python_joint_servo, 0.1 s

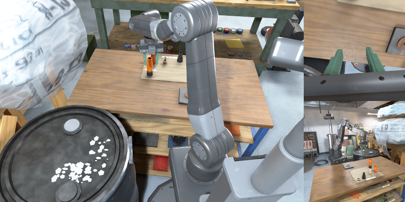R joints -27 32 75 0 73 26, 548 173 1059, -1 0 -100, 0 -100 0, 46. Torso joints 468. Base. Camera -325 259 1725, 67 -7 -74, -10 -99 0
arm.servo_j([-0.464, 0.560, 1.317, 0.004, 1.271, 0.462])
arm.gripper.move(0.046)
torso.move(0.468)
base.move(0.000, 0.000, 0.000)

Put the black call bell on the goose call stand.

arm.servo_j([-0.380, 0.635, 1.235, -0.002, 1.274, 0.379])
